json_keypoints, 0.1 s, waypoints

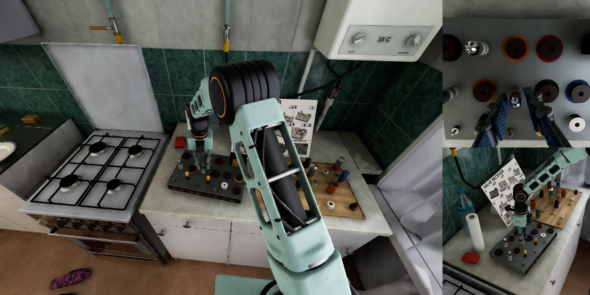R 522 277 94, 0 0 -100, 14 -99 0, 29. Base. Camera 2 143 711, 72 7 -69, 10 -100 0
{"arm": {"points": [522.6, 277.2, 213.8, 518.6, 301.5, 93.8, 525.7, 253.2, 93.7]}, "base": [0.0, 0.0, 0.000]}

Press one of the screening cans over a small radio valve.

{"arm": {"points": [522.9, 278.1, 215.2, 519.2, 302.5, 95.3, 526.2, 254.2, 95.2]}, "base": [-0.6, -0.2, 0.000]}
